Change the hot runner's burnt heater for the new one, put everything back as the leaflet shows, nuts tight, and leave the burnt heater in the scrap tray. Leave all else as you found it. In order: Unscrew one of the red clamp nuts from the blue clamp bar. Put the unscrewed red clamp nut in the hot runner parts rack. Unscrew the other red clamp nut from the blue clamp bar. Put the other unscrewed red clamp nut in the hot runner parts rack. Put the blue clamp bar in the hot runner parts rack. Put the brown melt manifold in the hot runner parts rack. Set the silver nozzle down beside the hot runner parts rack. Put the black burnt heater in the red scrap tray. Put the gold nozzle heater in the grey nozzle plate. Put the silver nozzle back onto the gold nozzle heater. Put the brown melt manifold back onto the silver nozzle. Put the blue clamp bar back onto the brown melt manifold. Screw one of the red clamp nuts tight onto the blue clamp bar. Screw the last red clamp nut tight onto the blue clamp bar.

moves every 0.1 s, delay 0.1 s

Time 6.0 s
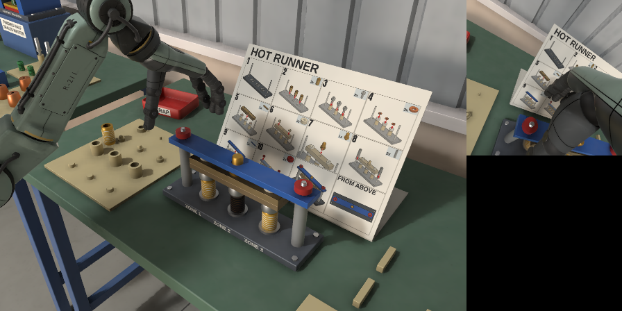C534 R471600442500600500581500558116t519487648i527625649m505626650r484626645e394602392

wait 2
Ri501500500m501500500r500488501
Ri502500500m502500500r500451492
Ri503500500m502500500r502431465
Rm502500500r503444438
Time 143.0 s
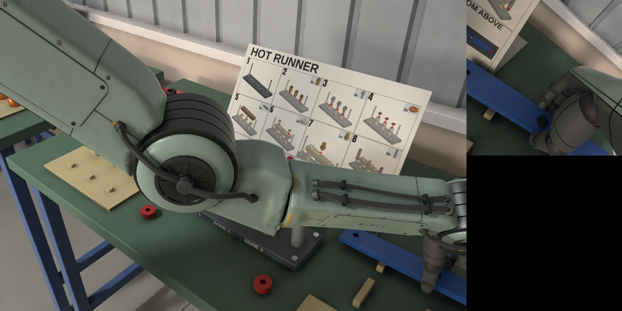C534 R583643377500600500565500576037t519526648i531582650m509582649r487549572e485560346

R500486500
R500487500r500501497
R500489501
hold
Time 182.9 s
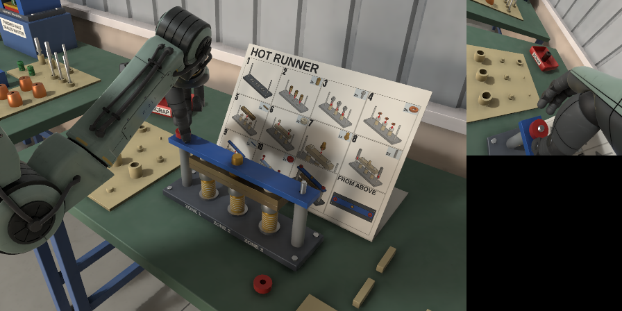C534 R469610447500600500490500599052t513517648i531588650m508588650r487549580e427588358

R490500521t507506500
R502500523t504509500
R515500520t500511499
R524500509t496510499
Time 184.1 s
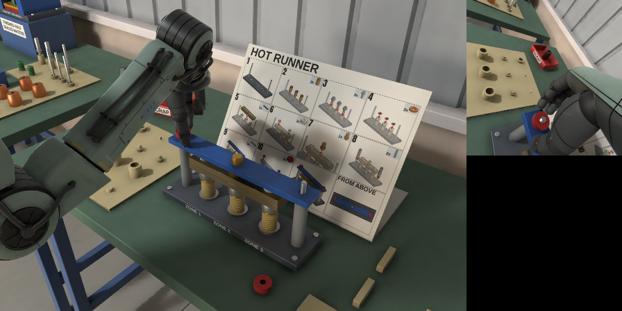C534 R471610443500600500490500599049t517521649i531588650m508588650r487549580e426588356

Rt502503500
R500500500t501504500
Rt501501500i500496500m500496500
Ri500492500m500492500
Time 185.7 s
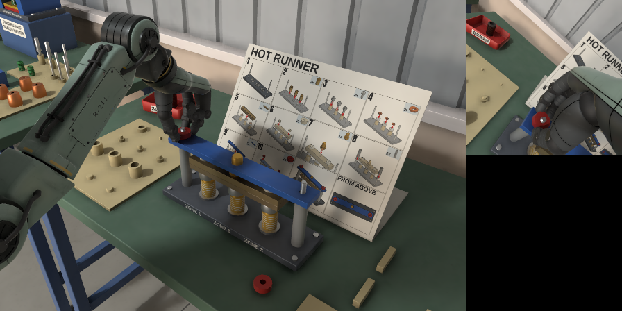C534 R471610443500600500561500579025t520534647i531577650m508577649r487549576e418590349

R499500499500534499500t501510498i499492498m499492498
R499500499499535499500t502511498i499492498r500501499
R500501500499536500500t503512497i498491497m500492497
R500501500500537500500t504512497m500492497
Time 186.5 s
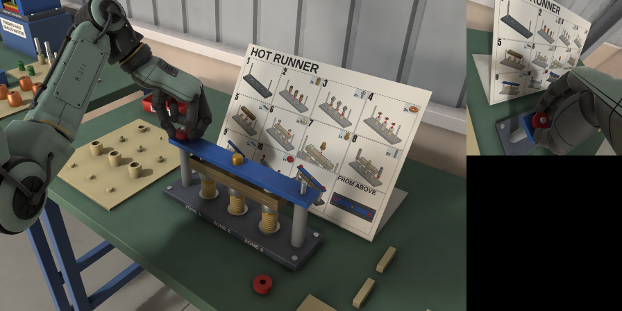C534 R471610443501600500600499493022t515534647i531575650m508576649r487550574e419587364

Rt509518495i497489497
R499500500i497489497
R499500501500501500500t503508499i499495499m500497499
Rt499500500i501499500m501501500r500500501
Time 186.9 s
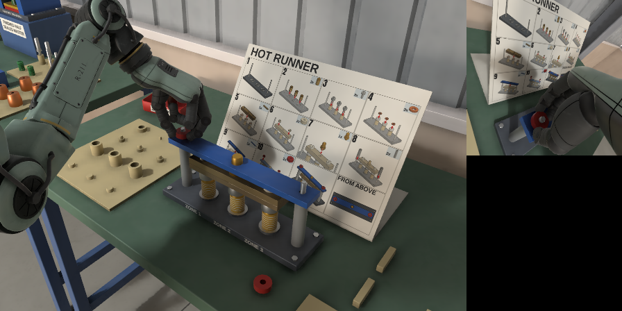C534 R471610443501600500600499493022t517535647i531576650m508574649r487550573e419587364

R500500502t499499500i501500499m501501500
R500500502500501501500t500499500i500500499m501501500
Rt500499500i500500499m500501500
R500500501500499500500t500498500i500501500m500502500
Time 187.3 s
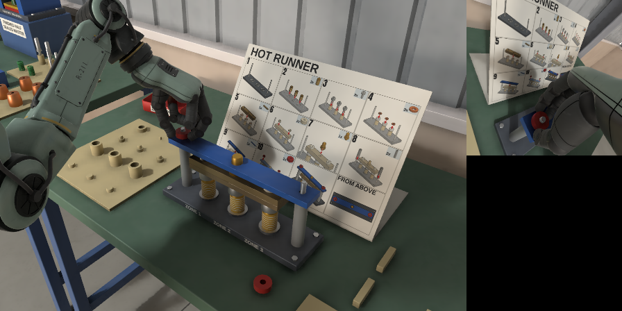C534 R471610443500600500600500491026t516533648i532578650m509577649r487550574e420587365

R500500501500487500500t501494500i500507500m500507500r500500501
R500500500500471500500t503490501i499511501m500512500r500499503
R500500499500464500500i499510500r500499504
R500499498501463500500r500499504
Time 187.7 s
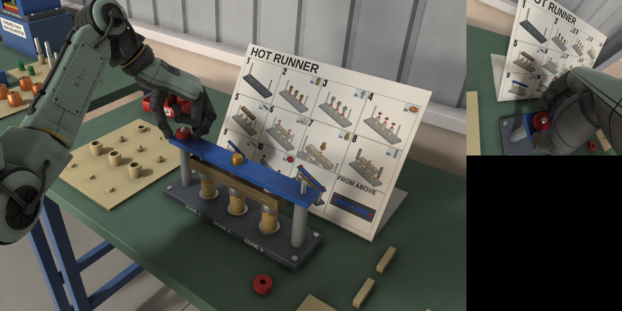C534 R471610443500600499598500521043t517525648i531586650m509587650r487549576e419588360

R500500499501464500500t501499500
R500500500501465500500t501500500r500500502
R500500500501466500500
R500500500501467500500
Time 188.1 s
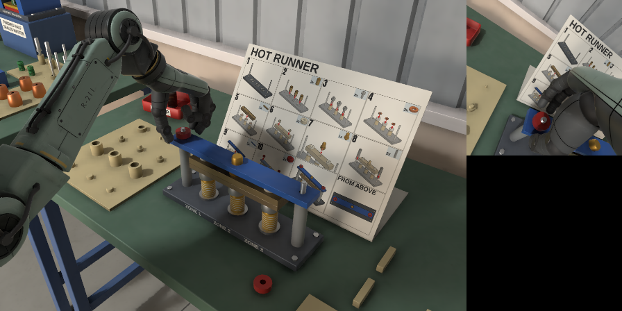C534 R471610443500600499573500569049t519522649i531590650m509590650r487548579e417589351

R500500499501467500500
R501500499501467500500
R501500500501467500500
R500500500500466501500
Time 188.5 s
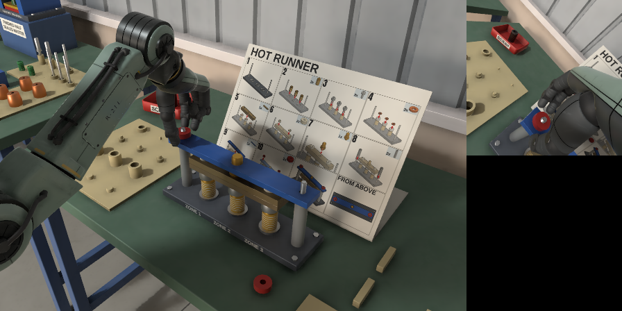C534 R471610443501600500529500596049t519522649i531590650m509590650r487548580e419589350

R500500500500466501500
R501500500500478501500
hold
R500500499500499500500
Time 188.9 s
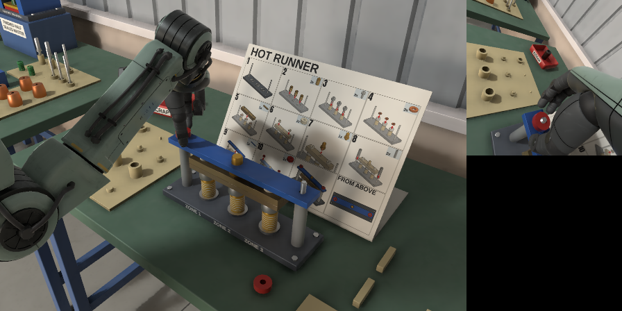C534 R471610443500600500490500599049t519522649i531590650m509590650r487548580e426588355

hold
R499500500
Rt500502500i500499500m500499500
Rt500505500i500496500m500496500
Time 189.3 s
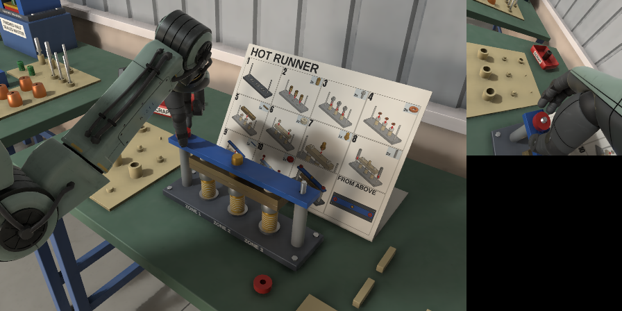C534 R471610443500600501490499599049t519522649i531590650m509590650r487548580e426588355

R501500500t500508500i500492500m500492500
R501499499500501500500t500510500i500490500m500490500
R501500499t500511500i500490500m500489500
Rt501508498i499496499m499496499r500500499
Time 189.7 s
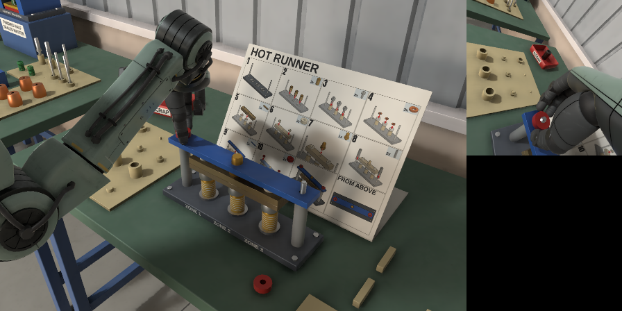C534 R471610443500600501491499600029t519532649i531580650m509580650r487548580e426588355

R500500500500501500500t502524492i498490497m499490496r500500497
R500500500500513500500t505539483i497482493m499482491r500500496
R500500500500528500500t505543480i497479492m499479490r500500496
R499499501500535500500t506543480i497477492m499479491r500500497
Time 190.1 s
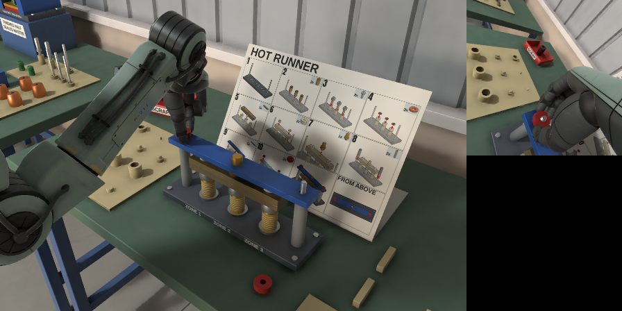C534 R471610443500600500505500600021t518537647i531577649m508577648r487548576e424589354

R500499501500535499500m499479491r500500497
R501499500500534499500t513542480i496480493m499478490r500500497
R502499499500534500500t516541482i496483494r500501497
R502499499500534500500t517536485i496486495m499480492r500501497
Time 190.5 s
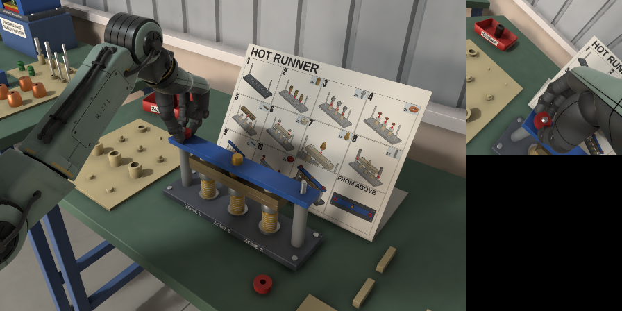C534 R470610443500600500555500584019t510538647i532573649m508578649r487549572e418590349

R502499499500534499500t518532488i496488496m500484494r500501497
R502500499499536499500t518526492i496491497m500487495r500501497
R502500498499537500500t519522493i496492497m499488495
R499500501500531500500t517517495i497491497m499494497r500502499
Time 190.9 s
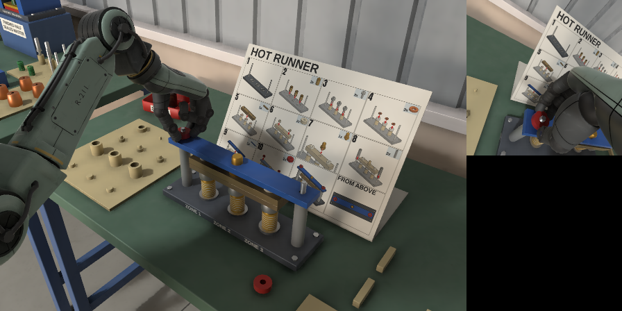C534 R471610442500600501590499545018t511538647i532577650m508574648r487550568e417589351

R498500503500517500500t517516496i498488497m500497499
R498499505t515520494i498487496m500498500
Rt516523492i498484495m500495499
Rt517522492m500495498
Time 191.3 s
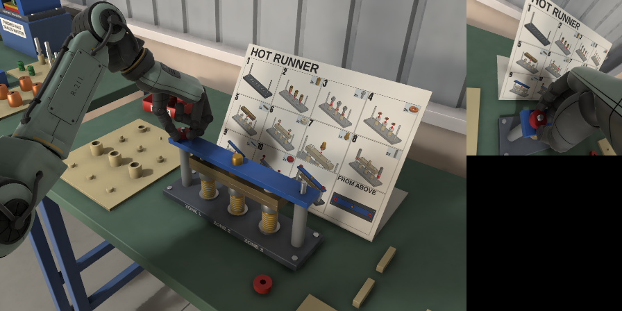C534 R471610441501600501597499524015t513540647i531578650m508570647r487552568e418589355

R498500506t511513496i498490497m500498499
Rt502502500i499498500m500501500
R498500506499500501500t501500500i499500500m500502500
R498500505499501501500t502500500i500501500m500502500
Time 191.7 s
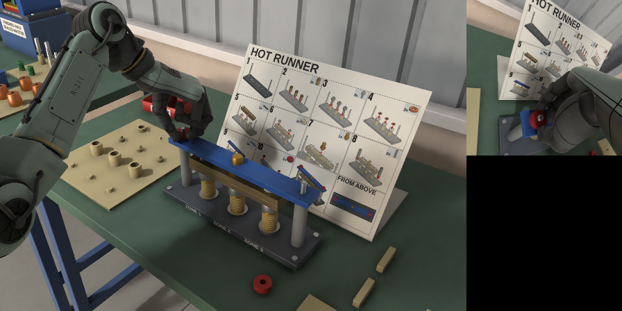C534 R471610442501600500597499524017t511539647i531579650m507570647r487552568e418589356

Rt503500500
R499500504t503500500i500501500m500501500
R499498503t503497500i500504500m500504500
R499494503500498500500t506491501i500507500m501511502r500498505
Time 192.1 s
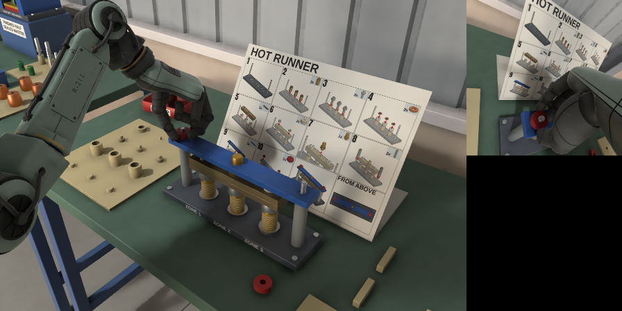C534 R471610442501600500597499522022t511536647i531580650m507573647r487552568e418589357

R499490502t508486501i500510500m501517502r500497508
R499488500t506486501i500510500m501518502r500497508
R500486499500499501500t503490501i500509500r500499506
R502485496500497501500i500504499m500504500r500500504
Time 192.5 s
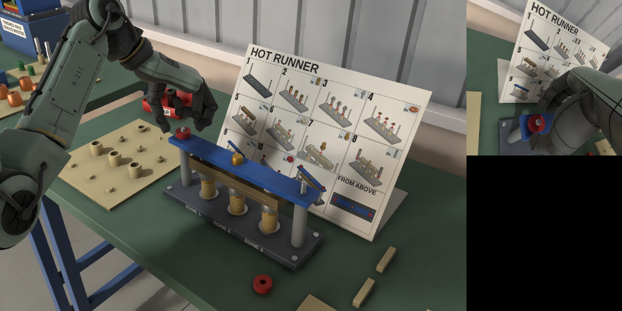C534 R471605443501600500597499524053t519521648i531592650m508593650r487548576e419588358

R506485490500494500500t500498500i500501500
R510487481500492500500
R515489471500490500500
R521493463500488500500
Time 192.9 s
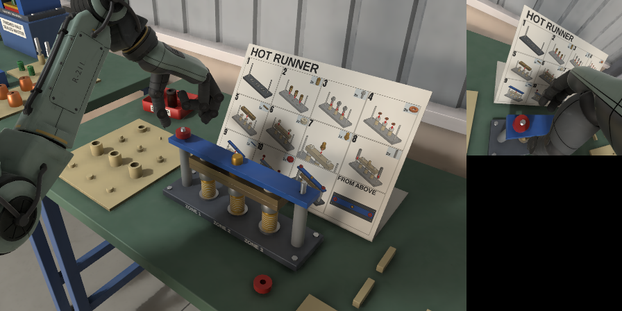C534 R474599437500600500594500534058t520518648i531595650m508594650r487549579e419589357

R524496460500488500500
R523497461500489500500
R521498463499490500500
R521499465499490499500
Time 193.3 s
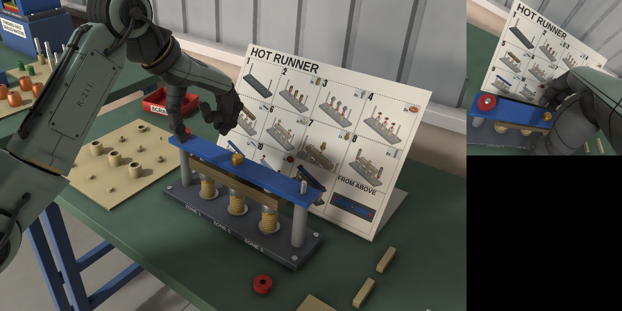C534 R484597419500600501586500550058t520518648i531595650m508594649r487549579e417590346

R521500466500490499500
R520502466500490500500
R519505466499490500500
R518509466499489499500
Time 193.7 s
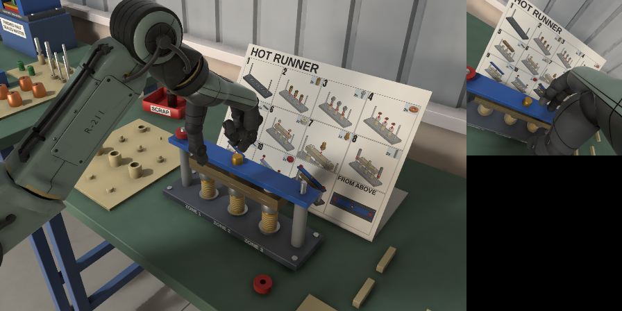C534 R493597404500600501577500564058t519518648i531595650m508594649r487549579e414590342

R518515466500488499500
R519524466499487500500
R519532467499487500500
R517540471499486500500
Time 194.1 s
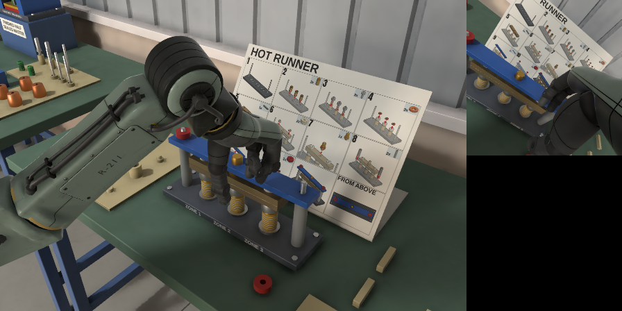C534 R501606388500600501563500578058t519518648i531595650m508594649r487549579e413590342

R514544476499486500500
R511542480500488499500
R509538484500489499500
R507534488499491499500
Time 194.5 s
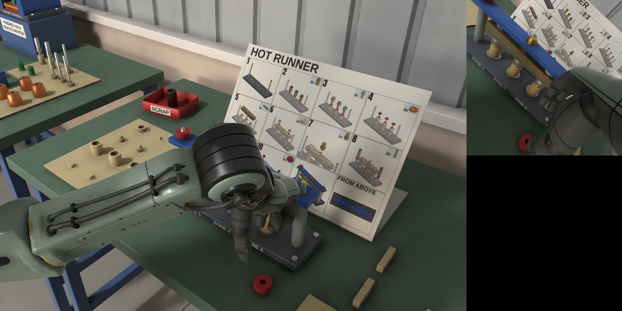C534 R507625378500600501546499589058t519518648i531595650m508594649r487549579e415590342

R506530491499492500500
R504523494499494500500
R503517496499496499500
R502512498500497499500
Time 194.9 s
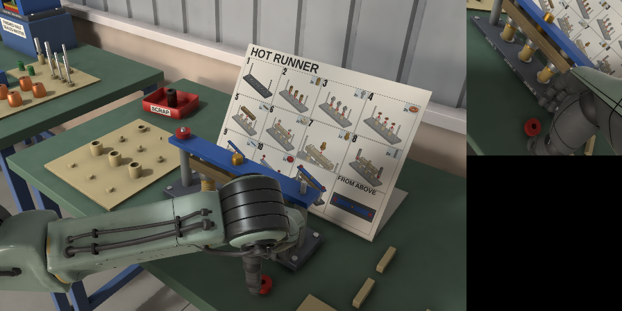C534 R509637374500600500535500593058t519518648i531595650m508594649r487549579e418590342

R500507500500498500500
hold
hold
R500501500t500501500
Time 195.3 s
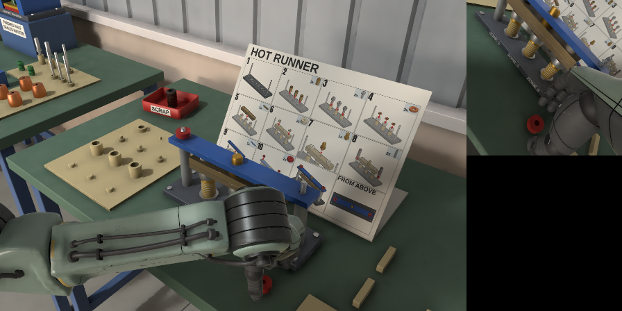C534 R510640374500600500533500594058t519518648i531595650m508594649r487549579e419590342

R500505500t500504500i500496499m500497500
R500509500t500508500i500492499m500493500
R500510501t500510500i500490500m500490500
R500509500t500511500i500490500m500490500
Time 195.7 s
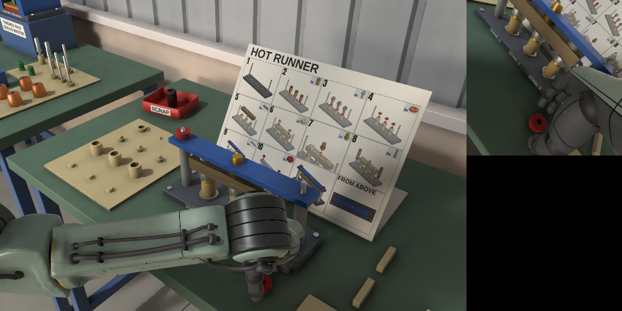C534 R510643374500600500533500594047t520523649i531589649m508589650r487549579e419590342

R500506500t500510500i500489500m500490500
Rt500509500i500496500m500494500
Rt500503500i500496500m500495500
Rt500499500i500499500m500499500
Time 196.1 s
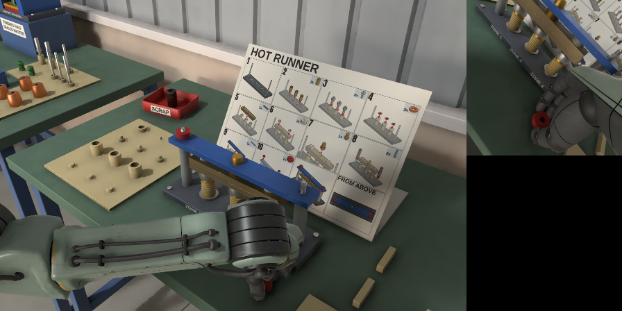C534 R510645374500600500533500594027t519534649i531579650m508579650r487549579e419590342

Rt500503499i499497499m500498499r500500499
Rt501508498i499496499m500497499r500500496
Rt501510498m500497499
Rt501510498i500495499m500496499r500500496
R500497499i499494499r500500497
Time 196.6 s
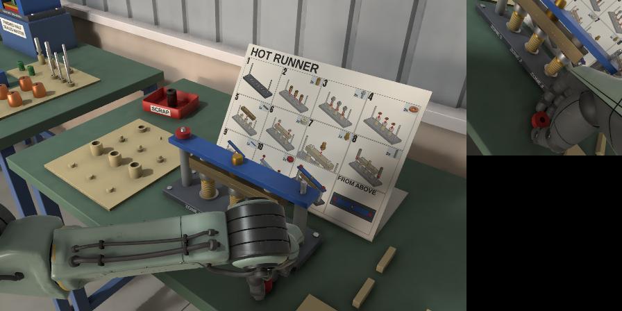C534 R510645374500600500533500594025t520534649i531578650m508578650r487549576e419590342

R500495499m500495499r500500497
R500491500r500501497
R499489500
R499491500r500501497
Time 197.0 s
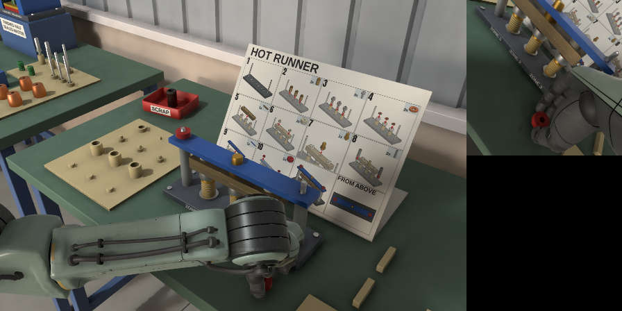C534 R510642374500600500533500594025t520534649i530578650m508577650r487549572e418590342

R500494500
Rr500501497
R500499500
hold
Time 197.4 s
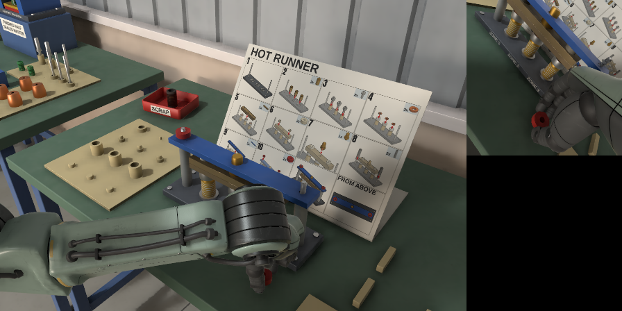C534 R509640374500600500533500594025t520534649i530578650m508577650r487550569e419590342

hold
R500495500500499500500
R500490500500498500500
R501482500500497500500
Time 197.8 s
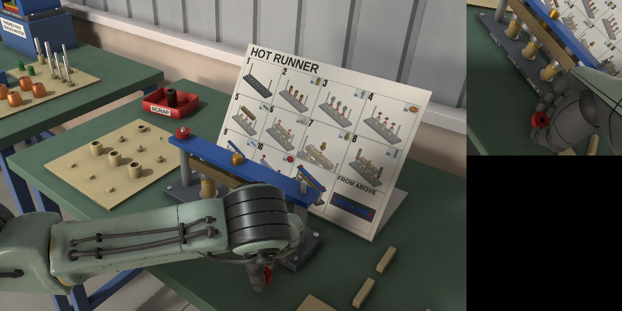C534 R509638374500600500532500595025t520534649i530578650m508577650r487551567e419590342

R501473501500496500500
R501462502500495500500
R501455503500494501500
R504451504500492501500
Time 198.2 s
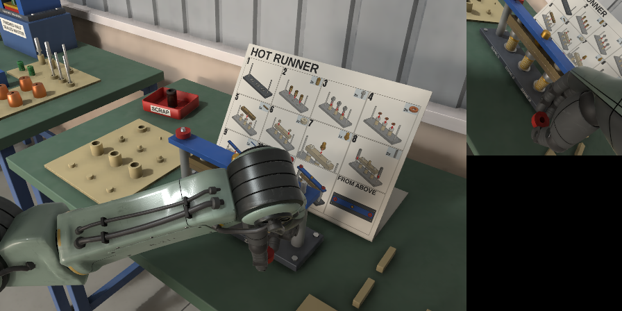C534 R510624375501600500526500597025t520534649i530578650m508577650r487551567e422589342

R507451507500491501500
R511457512500492501500
R515464518500492501500
R518476523500493501500
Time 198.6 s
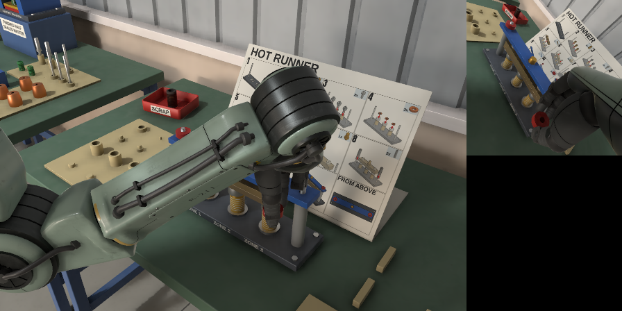C534 R513604379501600500513500599025t520534649i530578650m508577650r487551567e436587343

R520487526500494500500
R521496527500494500500
R520500527501495500500
R517503523501496500500
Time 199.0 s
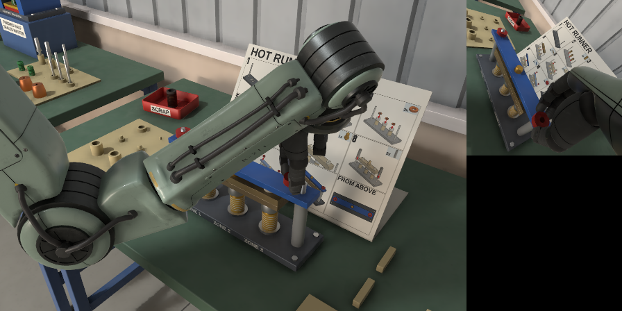C534 R522599390500600500503500600025t520534649i530578650m508577650r487551567e450583347

R512505516500497500500
R507506509501498499500
R503505504501499499500
hold
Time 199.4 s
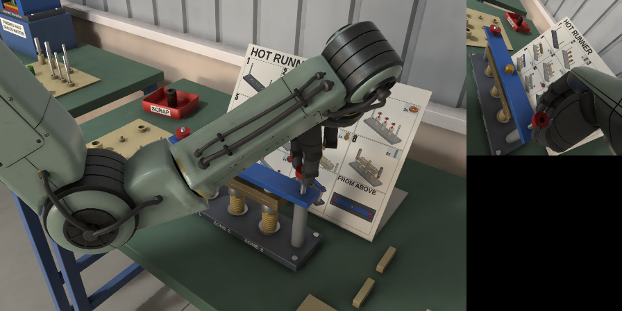C534 R527602397499600500499500600025t520534649i530578650m508577650r487551567e456580350

R500500500
hold
hold
R500502501
R500504501
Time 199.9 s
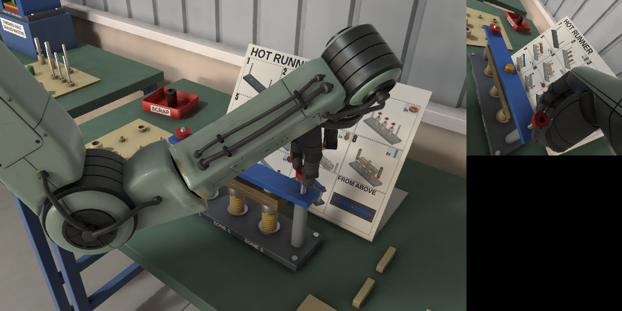C534 R527602397500600500499500600025t520534649i530578650m508577650r487551567e456580350

R500506501
R500508500
R499506500
hold
